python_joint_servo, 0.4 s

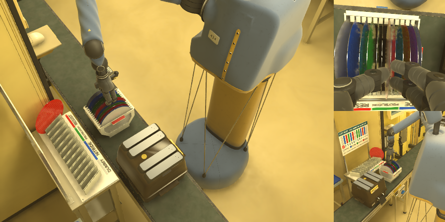R joints 105 65 -124 126 -66 -5 69, 566 -374 233, 2 9 -100, 19 98 9, 0, tips 0 -11 177, 15 11 178, -15 11 178. Torso joints 853. Base. Camera 1188 581 1811, -41 -36 -84, -68 73 2
arm.servo_j([1.841, 1.136, -2.156, 2.204, -1.147, -0.084, 1.201])
arm.gripper.move(0.000)
arm.move_thumb(0.000, -0.011, 0.177)
arm.move_index(0.015, 0.011, 0.178)
arm.move_middle(-0.015, 0.011, 0.178)
torso.move(0.853)
base.move(0.000, 0.000, 0.000)

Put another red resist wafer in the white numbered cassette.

arm.servo_j([1.840, 1.135, -2.156, 2.202, -1.147, -0.083, 1.200])
arm.gripper.move(0.006)
arm.move_thumb(0.000, -0.015, 0.177)
arm.move_index(0.015, 0.014, 0.178)
arm.move_middle(-0.015, 0.014, 0.178)
